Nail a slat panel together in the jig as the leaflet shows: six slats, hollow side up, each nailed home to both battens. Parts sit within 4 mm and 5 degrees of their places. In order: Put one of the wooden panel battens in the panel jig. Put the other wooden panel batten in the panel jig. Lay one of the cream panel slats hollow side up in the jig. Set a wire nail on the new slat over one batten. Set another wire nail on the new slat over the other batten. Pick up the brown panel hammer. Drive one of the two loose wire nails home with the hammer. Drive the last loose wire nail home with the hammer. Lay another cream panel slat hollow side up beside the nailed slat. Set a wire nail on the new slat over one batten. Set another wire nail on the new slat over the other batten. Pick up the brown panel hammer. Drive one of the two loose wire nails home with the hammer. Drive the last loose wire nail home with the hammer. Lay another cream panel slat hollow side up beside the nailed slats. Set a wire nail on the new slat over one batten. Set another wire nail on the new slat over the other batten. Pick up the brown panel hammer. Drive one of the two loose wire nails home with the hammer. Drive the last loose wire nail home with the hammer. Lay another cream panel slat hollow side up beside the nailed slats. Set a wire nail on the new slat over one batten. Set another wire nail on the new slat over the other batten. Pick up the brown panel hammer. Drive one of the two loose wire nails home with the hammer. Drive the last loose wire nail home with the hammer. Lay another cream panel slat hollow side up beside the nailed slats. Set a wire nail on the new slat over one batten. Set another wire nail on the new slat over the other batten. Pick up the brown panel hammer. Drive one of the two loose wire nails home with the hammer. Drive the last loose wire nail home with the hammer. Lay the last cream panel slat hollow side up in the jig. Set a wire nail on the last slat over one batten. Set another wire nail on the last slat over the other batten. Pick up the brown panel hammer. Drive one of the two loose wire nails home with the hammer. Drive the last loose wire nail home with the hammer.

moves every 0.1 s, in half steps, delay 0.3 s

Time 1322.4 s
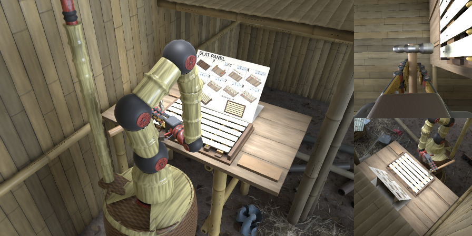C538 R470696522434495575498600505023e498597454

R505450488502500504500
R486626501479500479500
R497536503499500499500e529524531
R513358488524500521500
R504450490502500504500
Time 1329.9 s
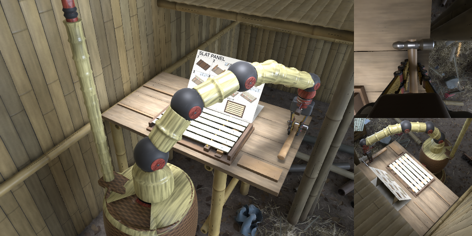C538 R645731521500600500584500446022e555628475

hold
hold
hold
R496500499500500500500
hold
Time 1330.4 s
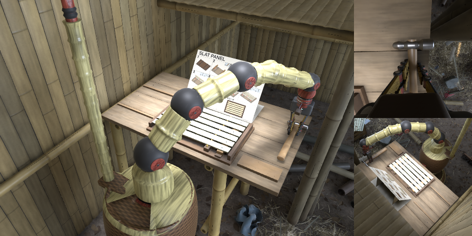C538 R645731521500600500584500446026e556628475

hold
hold
hold
R496486499
R497468503
R505446512500502500500
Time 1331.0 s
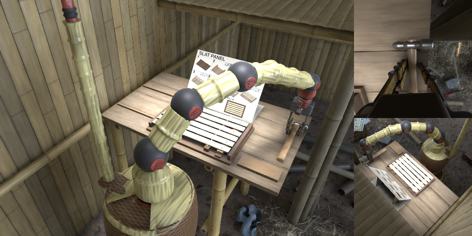C538 R645731521500600500584500446042e556628475

R511438521
R513448522500504500500
R511468521
R505484512
hold
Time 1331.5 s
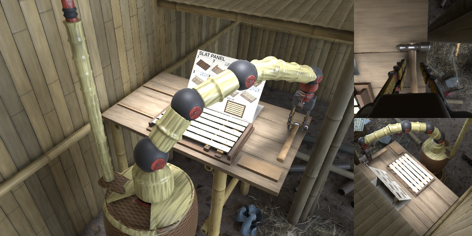C538 R646722523500600500584500445042e555627476

hold
hold
hold
hold
hold
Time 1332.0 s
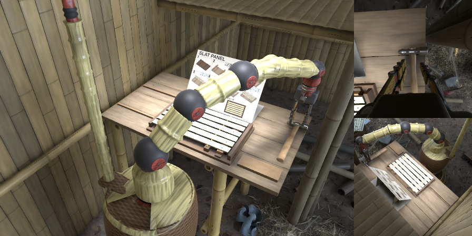C538 R648718526500600500583500444042e557628477

hold
hold
hold
R496496499
R494496500
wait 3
R500510497
R503526497
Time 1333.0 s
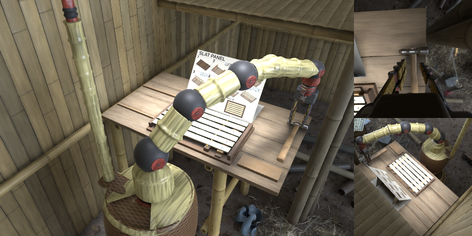C538 R648718526500600500583500444042e556628477

R503540497
R500540500
R497534500
R496526499
R497514497
hold
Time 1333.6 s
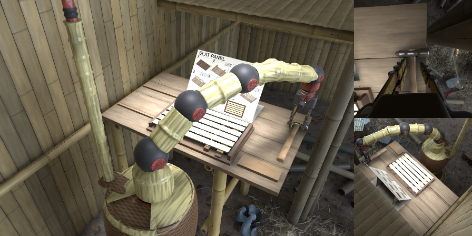C538 R649726526500600500583500444042e558632478

hold
R497494500500500500460
R497496500500500500460
R497496500500500500460
hold
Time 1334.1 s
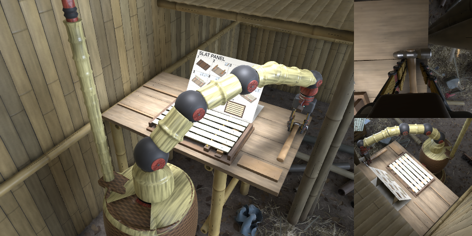C538 R649730526500600500583500444042e559633478

R497496500500500500462
hold
hold
hold
hold
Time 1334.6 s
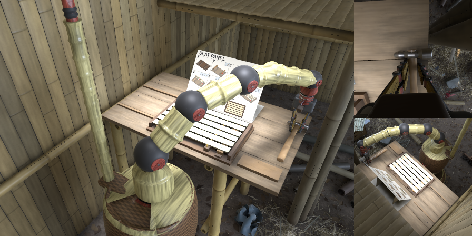C538 R649730526499600500583500444025e559633478

hold
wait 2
R497474497
R496450496
R487420494504502501500
R474408487507504507500
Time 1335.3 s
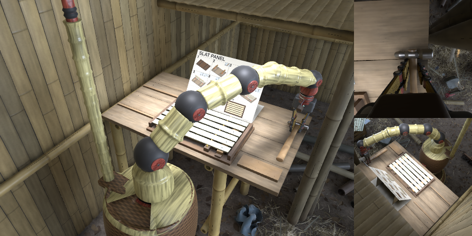C538 R649730526500600500583500444024e559634478

R456416477514508518500
R444438469520510526500
R437452466525510530500
R434454463525510530500
R431452463525510530500
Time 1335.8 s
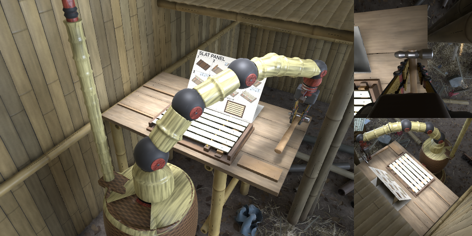C538 R644714523494600506581508442024e555623473

R430454465523510531500
R430456470522510530500
R429460475522508530500
R421462481525508530500
R411462486526506528500
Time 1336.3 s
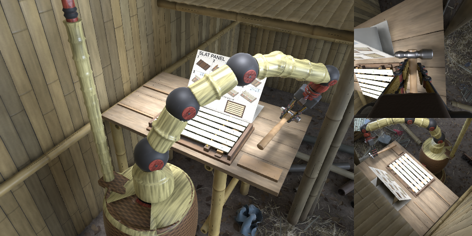C538 R627703514471591529569541440024e551613460

R398466495524504527500
R388470506523502525500
R386474514523502525500
R386476517524502524500
R386478520524500524500
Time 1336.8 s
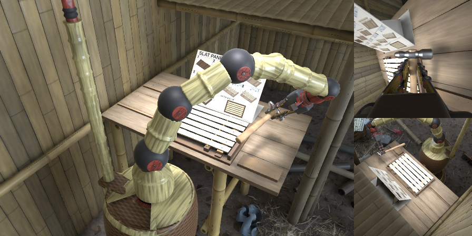C538 R609696510455575547554566447024e543605451

R385480519524500524500
R386480520524500524500
R388480518524502524500
R386478520524502524500
R385480519524500524500
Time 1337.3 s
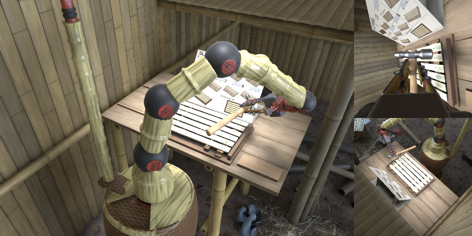C538 R576690515441551563535586464024e531598448

R385482516524500524500
R386482514524500524500
R384484510521500521500
R384486507519500517500
R383490503516500515500
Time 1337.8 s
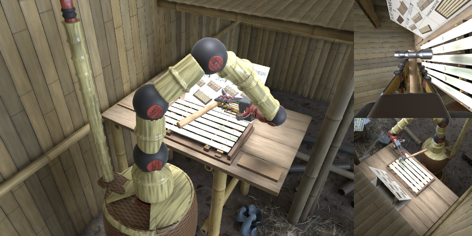C538 R547686520435523573516597483024e522595448

R384492499515498513500
R385494497513498512500
R385494494513498509500
R385496494513498509500
R386496493513498512500
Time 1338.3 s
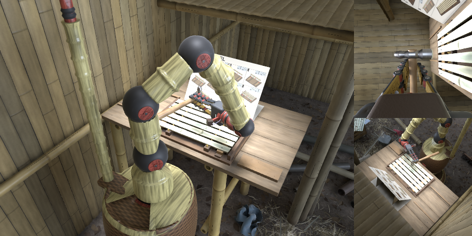C538 R520684522434503575502600498024e512594449

R388496491513500512500
R393496491512500511500
R414496491509498508500
R442496494506498505500
R471496496
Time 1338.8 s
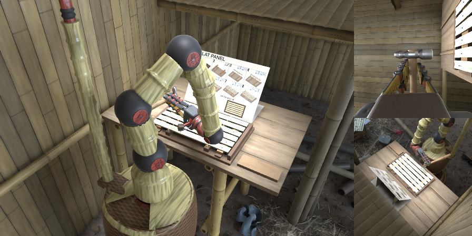C538 R490684522434488574494599510024e503594452

R490496496501498501500
hold
hold
Re490508494
Re491508492
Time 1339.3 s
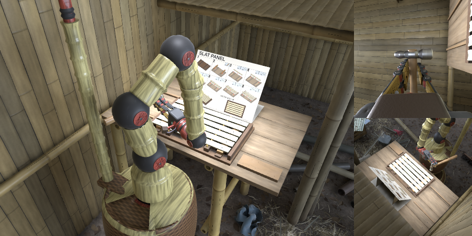C538 R473684521435481573489598516024e500595454

hold
hold
hold
R501496496501500501500
hold
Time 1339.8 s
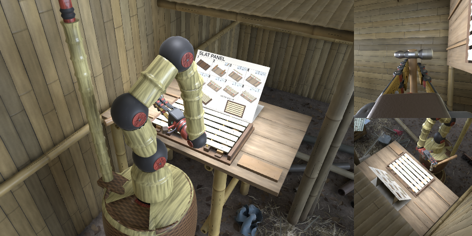C538 R473684521434481573489598516024e499596454

R503500500
R502526504497502497500
R491638519476502479500
R483712525463502467500
R496550504491500492500
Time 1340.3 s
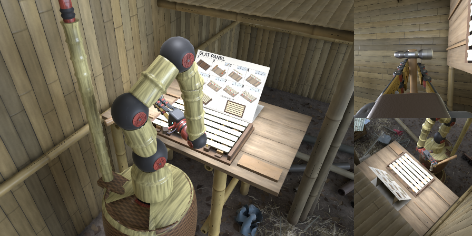C538 R474685521434480573489598516024e499596454

R511358478521500519500
R502454486500500503500
R483630507478500480500
R499542507497500500500
R515362486523500523500
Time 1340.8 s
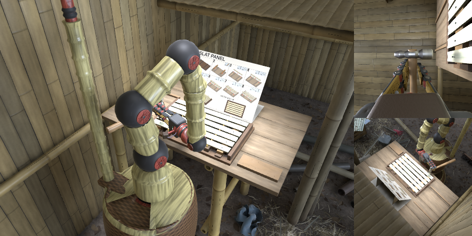C538 R474696523434490575495599509024e503601458

R502452489501500501500
R480626501477500477500
R496538502497500500500
R516358485523500523500
R504452490501500501500
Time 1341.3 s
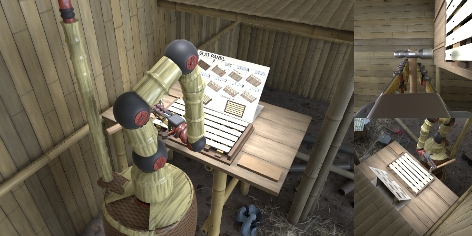C538 R472703522434496575500600505023e503600457

R480626504477500477500
R495538503497500500500
R516360485523500523500
R505452488503500503500
R483626504479500479500
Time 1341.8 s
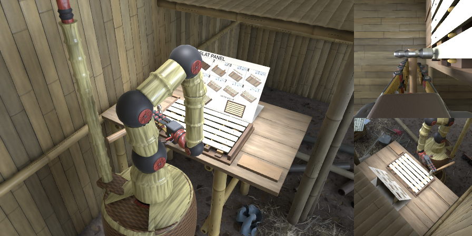C538 R470711523433499575502600503024e507606462

R496536502497500500500
R516358485523498523500
R504452490501500501500
R482628505477500477500
R496538502496500499500
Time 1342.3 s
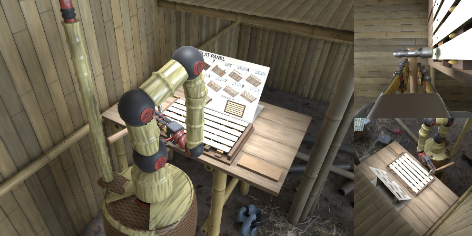C538 R472703523435492575497600507023e507608463

R516358485523498523500
R504452490502500504500
R483626504477500477500
R497536503497500497500
R516358485523500523500
